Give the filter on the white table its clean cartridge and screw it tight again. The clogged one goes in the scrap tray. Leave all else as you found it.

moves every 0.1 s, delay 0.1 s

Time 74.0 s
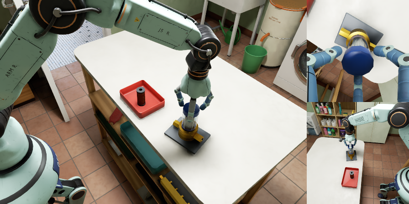C545 R532642383500600500580500440065t500460646i535520646m466520647e452548368

R500500500500444501500
R500500500501444501500
R500500500501444500500
R500500500501445500500
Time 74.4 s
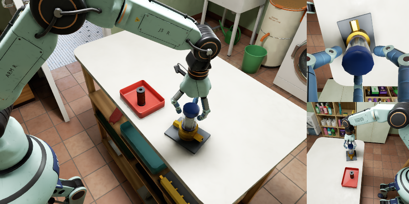C545 R532642383500600500598500519065t500460646i535520646m466520647e452548368

R500500500500445500500
R500500500500445500500
R500500500500444500500
R500500500500444501500
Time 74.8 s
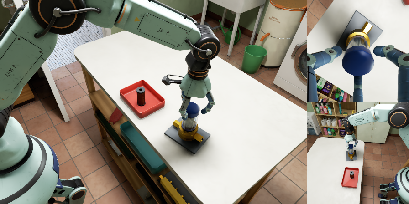C545 R532642383500600500561500579065t500460646i535520646m466520647e452548368

R500500500500445501500
R500500500501445500500
R500500500501448500500
R500500500500467500500
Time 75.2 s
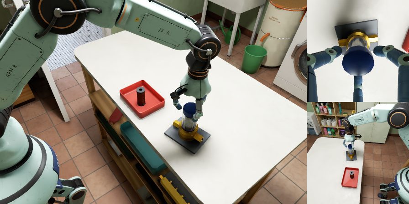C545 R532642383500600500472500596065t500460646i535520646m466520647e452548368

R500500500500488500500
R500500500500498500500
hold
R500500500500501500500t500504501i496498501m504497500
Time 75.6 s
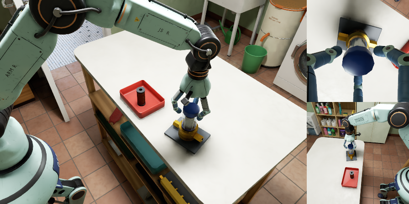C545 R532642383500600500445500584065t500460646i535520646m466520647e452548368

R500500500500503500500
R500500500500505500500t500505500i496498500m504497500
R500500500500504500500t500506500i495497500m504497500
R500500500500504500500t500506500i495497500m505497500
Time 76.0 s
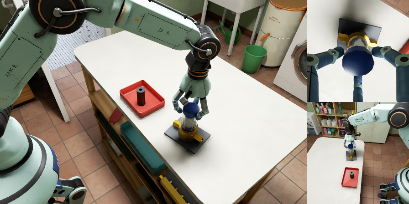C545 R532642383500600500449500586056t500464647i531518647m469518647e452548368

R500500500500512500500t500501500m501500500
R500500500500524500500t500511496i486492495m514491495
R500500500500538500500t500523491i472484486m528483486
R500500500499549500500t500532485i462479476m538477476
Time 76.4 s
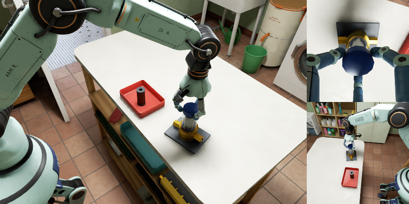C545 R531642383500600500473500596051t500467647i529516647m471517647e452548368

R500500500499554500500
R500500500499555500500
R500499500500555499500
R500499500499555499500m536477477
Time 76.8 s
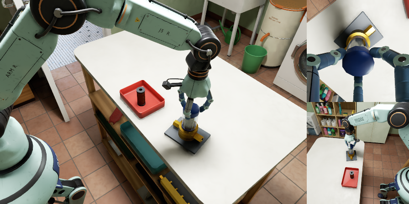C545 R531643383500600500551500586049t500468646i529516646m472517646e452548368

R501499500499555500500
R501499500500554500500
R501499500500555500500
R500499500499554500500i463481478
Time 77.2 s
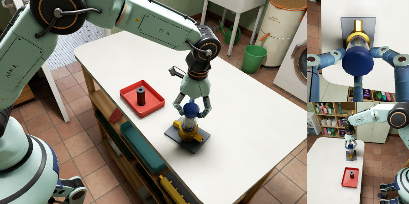C545 R531643383500600500597500522049t500468646i529515646m472517646e452548368

R500499500499549500500
R500499499499542500500
R500499499499532500500
R500499499500523500500
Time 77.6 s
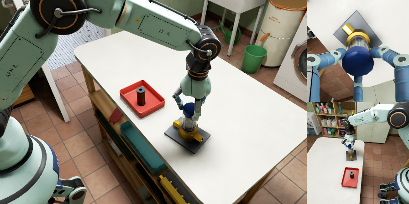C545 R531643383500600500590500456049t500468646i528516646m472517646e452548368

R500499499500519500500
R500499499499519500500
R500499500499519500500
R500499499500518500500i462482478m536477477
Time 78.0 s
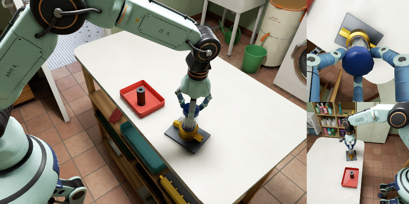C545 R531643383500600500572500431049t500468646i528516646m472517646e452548368

R500499499500518500500
R500499499499518500500
R500499499499519500500
R500499499499519500500
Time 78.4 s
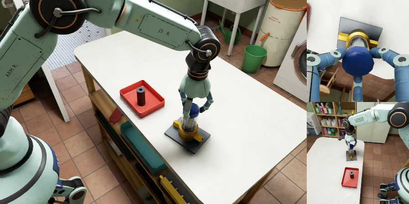C545 R532643383500600500551500414049t500468646i528516646m471516646e452548368

R500499499500518500500
R500500499500518500500
R500500499499519500500
R500499499499519501500
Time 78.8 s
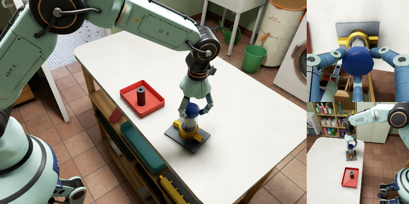C545 R532643383501600501525500403049t500468646i528516646m471516646e452548368

R500499499500518501500
R500500499500518500500
R500500499499518500500
R500500500499518500500
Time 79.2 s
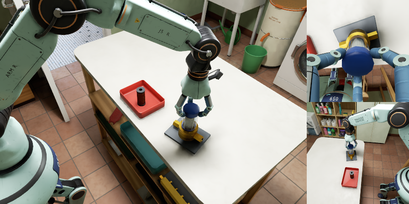C545 R532643383500600501497501400049t500468646i528516646m471516646e452548368

R500500499499519500500
R499500499500519500500
R499500499500518500500
R500500499499518501500
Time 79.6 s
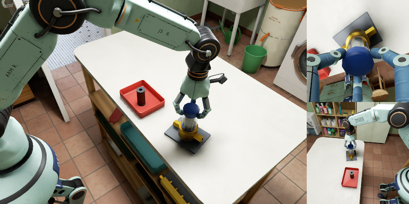C545 R532643383501600501470501405049t500468646i527516646m471516646e452548368

R500500500499519501500
R499500500500519500500
R499500499500518500500
R499500499500518500500
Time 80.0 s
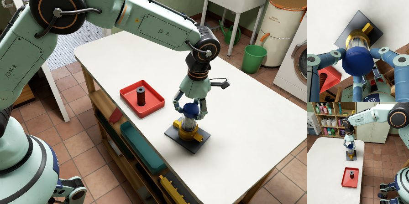C545 R532643383501600501445501417049t500468646i527517646m471516646e452548368

R499500500499519500500
R499500500499519501500
R500500500500518501500
R500500500500517500500
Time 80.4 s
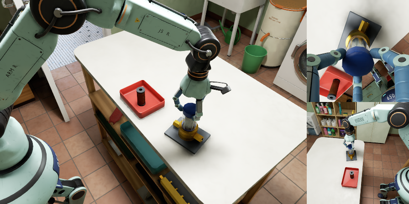C545 R532643383500600500424500435049t500468646i528517646m471516646e452548368

R499500500500511500500
hold
hold
R499500500500503500500t500523491i471485486m529482485
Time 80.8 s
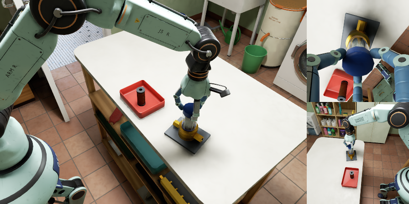C545 R532643383500600500416501446049t500468646i528517646m471516646e452548368

R499500500500505500500t500508498i489494497m511493497
Rt500499500i501500500m499500500
R500500500500495501500t500497500i502502500m497501500
R500500500500476501500t500496500i504503500m496502500
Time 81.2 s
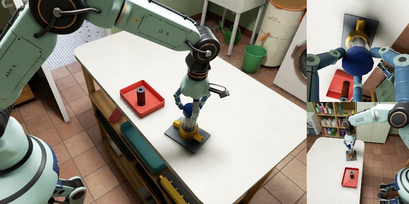C545 R532643383500600500414501449053t500466646i529517647m470517647e452547368

R500500500500458500500t500494500i505504500m495503500
R500500500500449500500i505502500m497503500
R500500500500448500500t500497500i503501500
R500500500501448500500
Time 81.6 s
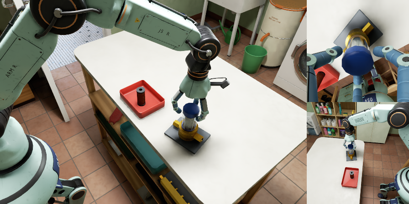C545 R531643383500600500460500408064t500460646i534520647m465520647e452548368

R500499500501449500500
R500499500501449500500
R500500500500448500500
R501500500500448501500
